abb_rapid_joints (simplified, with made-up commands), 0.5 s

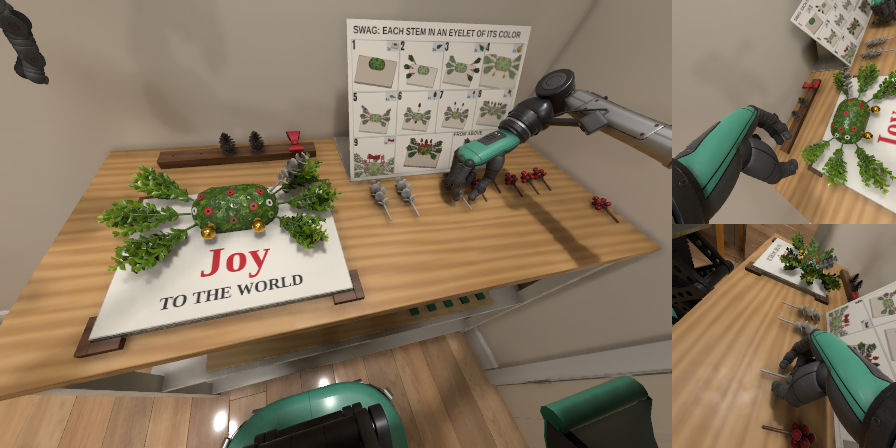R joints 102 74 -88 75 129 -95 -75, 477 -404 825, -27 4 -96, 14 99 0, 11, tips 15 28 124, 15 65 125, 6 43 75, -10 40 66, -22 39 60. L joints 124 72 -75 108 106 -76 1, 519 233 1051, 7 -5 -100, -76 64 -9, 30, tips 15 -25 125, 24 -70 125, 7 -70 125, -10 -41 66, -22 -39 60. Torso joints 130. Base. Head -14 36. Camera 204 -21 1155, 59 -20 -79, -23 -97 7
T_ROB_R: MoveAbsJ [101.9,73.6,-88.2,74.7,128.5,-94.6,-74.8], v10, fine, tool0;
T_ROB_R: g_MoveTo 11.1;
T_ROB_R: Set_thumb [14.6,28.1,124.1];
T_ROB_R: Set_index [15.3,65.1,125.5];
T_ROB_R: Set_middle [5.8,43.3,74.8];
T_ROB_R: Set_ring [-10.3,40.3,65.8];
T_ROB_R: Set_little [-21.5,38.9,59.7];
T_ROB_L: MoveAbsJ [124.2,71.7,-75.4,108.1,105.5,-75.8,0.7], v10, fine, tool0;
T_ROB_L: g_MoveTo 30.1;
T_ROB_L: Set_thumb [15.2,-24.7,124.8];
T_ROB_L: Set_index [23.7,-69.8,125.3];
T_ROB_L: Set_middle [6.6,-69.7,124.8];
T_ROB_L: Set_ring [-10.1,-40.5,66.0];
T_ROB_L: Set_little [-21.6,-39.3,59.6];
Set_torso [130.4];
Set_base [0.0,0.0,0.0];
Set_head [-14.1,36.1];

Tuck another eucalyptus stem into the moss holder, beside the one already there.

T_ROB_R: MoveAbsJ [100.6,73.7,-88.4,74.6,128.5,-93.5,-75.8], v30, fine, tool0;
T_ROB_R: g_MoveTo 11.8;
T_ROB_R: Set_thumb [14.7,28.0,124.1];
T_ROB_R: Set_index [14.9,65.6,125.5];
T_ROB_R: Set_middle [5.7,43.2,74.7];
T_ROB_R: Set_ring [-10.3,40.2,65.3];
T_ROB_R: Set_little [-21.2,38.9,59.8];
T_ROB_L: g_MoveTo 30.0;
T_ROB_L: Set_thumb [15.1,-24.7,124.8];
T_ROB_L: Set_middle [6.6,-70.2,124.8];
T_ROB_L: Set_ring [-10.1,-40.5,66.1];
T_ROB_L: Set_little [-21.5,-38.7,59.5];
Set_head [-14.2,36.1];
